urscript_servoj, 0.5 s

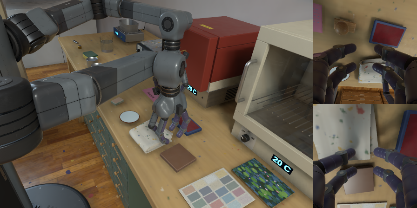R joints 97 -2 -101 80 97 -77 30, 603 220 45, 5 6 -100, 64 76 8, 35, tips 22 -27 176, 22 27 176, -22 27 176, -22 -27 176. L joints -49 103 50 100 -77 84 -14, 565 368 121, 6 -10 -99, 83 -54 11, 34, tips 22 27 176, 22 -26 176, -22 -27 176, -22 26 176. Torso joints 580. Camera 694 -369 568, -20 81 -56, 96 27 5
servoj([1.7014, -0.0266, -1.7555, 1.3965, 1.6927, -1.3373, 0.5308]) # right
rq_move(197) # right
set_thumb([0.022, -0.027, 0.176]) # right
set_index([0.022, 0.027, 0.176]) # right
set_middle([-0.022, 0.027, 0.176]) # right
set_ring([-0.022, -0.027, 0.176]) # right
servoj([-0.8579, 1.7985, 0.8782, 1.7416, -1.3478, 1.4619, -0.2425]) # left
rq_move(198) # left
set_thumb([0.022, 0.027, 0.176]) # left
set_index([0.022, -0.026, 0.176]) # left
set_middle([-0.022, -0.027, 0.176]) # left
set_ring([-0.022, 0.026, 0.176]) # left
set_torso([0.580])

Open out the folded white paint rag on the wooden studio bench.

servoj([1.6954, -0.0183, -1.7717, 1.4124, 1.6851, -1.3142, 0.5388]) # right
rq_move(215) # right
set_thumb([0.022, -0.023, 0.175]) # right
set_index([0.022, 0.021, 0.175]) # right
set_middle([-0.022, 0.021, 0.175]) # right
set_ring([-0.022, -0.022, 0.175]) # right
servoj([-0.8569, 1.7988, 0.8788, 1.7418, -1.3472, 1.4633, -0.2419]) # left
set_index([0.022, -0.027, 0.176]) # left
set_ring([-0.022, 0.027, 0.176]) # left
set_torso([0.579])
